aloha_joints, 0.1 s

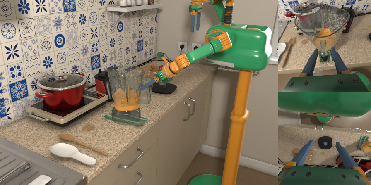R joints 153 2 -97 77 -27 100 -103, 228 23 411, 0 0 -100, 0 100 0, 80. L joints 69 122 -98 80 -18 43 -82, 270 529 202, 77 -2 -64, -2 -100 0, 46. Torso joints 932. Camera -300 1556 640, 47 -80 -37, -86 -51 1
[1.212, 2.133, -1.707, 1.399, -0.317, 0.756, -1.424, 0.57, 2.672, 0.035, -1.697, 1.340, -0.476, 1.750, -1.804, 1.00, 0.932]

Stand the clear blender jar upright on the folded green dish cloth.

[1.182, 2.247, -1.646, 1.418, -0.319, 0.863, -1.418, 0.57, 2.673, 0.036, -1.696, 1.341, -0.476, 1.750, -1.804, 1.00, 0.932]
